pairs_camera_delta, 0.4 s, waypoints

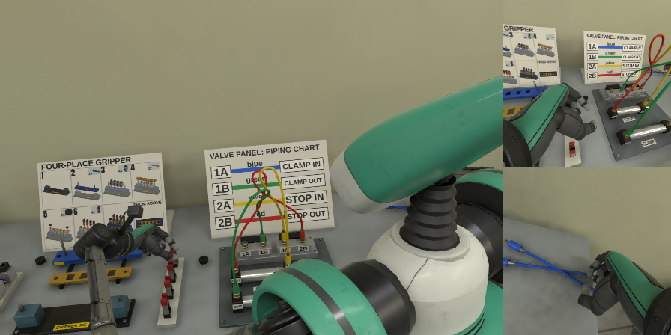R 568 136 1394, -14 85 51, 32 -45 84, 7, tips 18 31 106, 18 63 107, 6 43 75, -10 40 66, -21 39 59. L -194 210 982, 71 58 41, 15 44 -88, 14, tips 15 -27 124, 15 -67 126, 7 -44 74, -10 -40 66, -22 -39 59. Base. Camera 1673, -6 -89 -45

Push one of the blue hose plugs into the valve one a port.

R: position x=+3 y=+23 z=+10 rotation rx=+0.0 ry=+0.0 rz=+0.0 grip=+1 thumb thumb_x=+0 thumb_y=+0 thumb_z=+0 index index_x=+0 index_y=+0 index_z=+0 middle middle_x=+0 middle_y=+0 middle_z=-1 ring ring_x=+0 ring_y=+0 ring_z=+0 little little_x=+0 little_y=+0 little_z=+0 | L: position x=+0 y=+0 z=+0 grip=+1 thumb thumb_x=+0 thumb_y=+0 thumb_z=+0 index index_x=+1 index_y=+0 index_z=+0 middle middle_x=+0 middle_y=+0 middle_z=+0 ring ring_x=+0 ring_y=+0 ring_z=+0 little little_x=+0 little_y=+0 little_z=+0 | base forward=+0 left=+0 turn_left=+0.0
